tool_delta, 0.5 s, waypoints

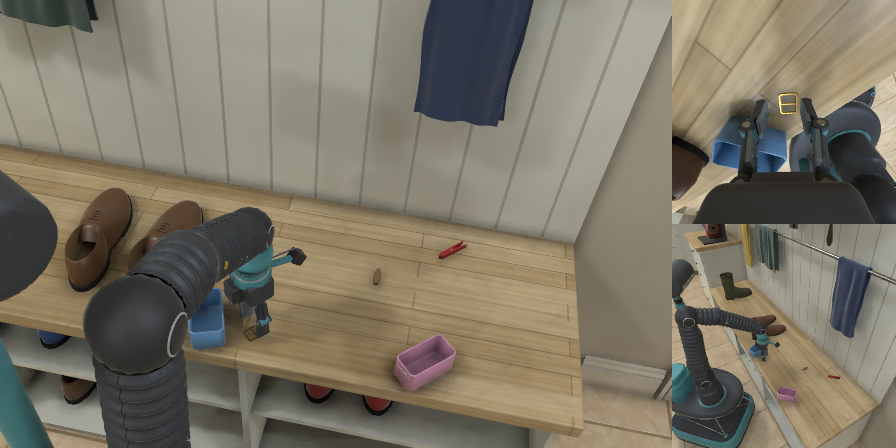R -96 1041 782, 0 100 0, 60 0 -80, 42. Camera 1072, 4 71 70, 100 -5 0

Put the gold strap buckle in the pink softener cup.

R495504505499499497500
